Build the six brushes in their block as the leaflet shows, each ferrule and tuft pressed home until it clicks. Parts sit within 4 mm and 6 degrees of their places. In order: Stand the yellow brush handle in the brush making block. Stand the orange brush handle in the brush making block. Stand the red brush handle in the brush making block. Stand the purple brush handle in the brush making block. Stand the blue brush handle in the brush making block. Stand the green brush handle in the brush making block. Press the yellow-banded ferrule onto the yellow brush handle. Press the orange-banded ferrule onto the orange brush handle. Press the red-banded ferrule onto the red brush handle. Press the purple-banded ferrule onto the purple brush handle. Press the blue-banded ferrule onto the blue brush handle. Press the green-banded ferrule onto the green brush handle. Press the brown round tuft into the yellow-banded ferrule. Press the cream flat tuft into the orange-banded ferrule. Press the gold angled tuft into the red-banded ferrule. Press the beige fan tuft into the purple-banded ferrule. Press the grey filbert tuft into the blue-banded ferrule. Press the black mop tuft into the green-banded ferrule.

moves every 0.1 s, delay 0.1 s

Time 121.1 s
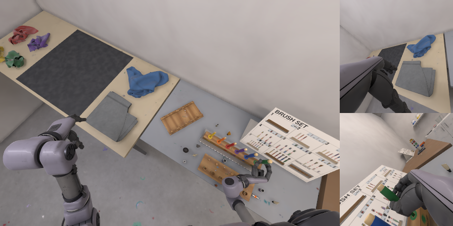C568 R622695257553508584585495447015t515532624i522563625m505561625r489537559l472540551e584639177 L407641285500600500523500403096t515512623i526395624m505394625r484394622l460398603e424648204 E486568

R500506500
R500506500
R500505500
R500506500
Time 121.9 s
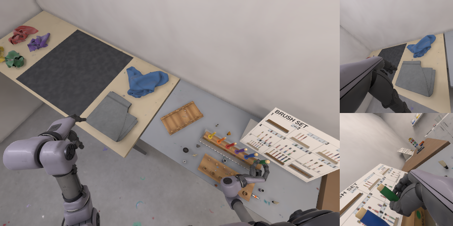C568 R622699257553507584585495447015t516532624i522563625m505561625r489537559l472540551e582641180 L407641285500600500523500403096t515512623i526395624m505394625r484394622l460398603e424648204 E486568

R500500500
hold
hold
R500500500
hold
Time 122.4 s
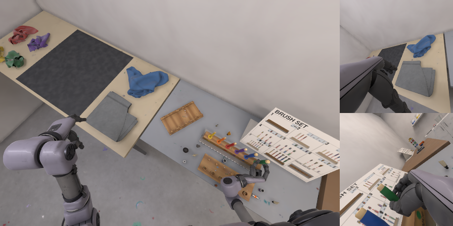C568 R622699257553508584585495447015t516532624i522563625m505561625r489537559l472540551e582641181 L407641285500600500523500403096t515512623i526395624m505394625r484394622l460398603e424648204 E486568

hold
Rt501510497i500495498m500495498
Rt501500500i500499500m500499500
Rt500499500i500501500m500501500
hold
Rt500500499i500501500m500501500
Rt500499500i500501500m500501500
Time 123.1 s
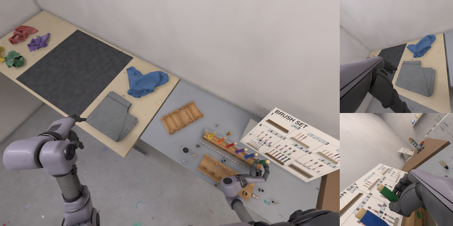C568 R622699257553508584585495447019t516529624i522564625m505562625r489537559l472540551e582641181 L407641285500600500523500403096t515512623i526395624m505394625r484394622l460398603e424648204 E486568

Rt500496500i500505500m500506500
Rt499492500i501507500m500509500r500501504l500499504
Rt499494500i501505500r500502506
Rm500504500r500502506l500499504
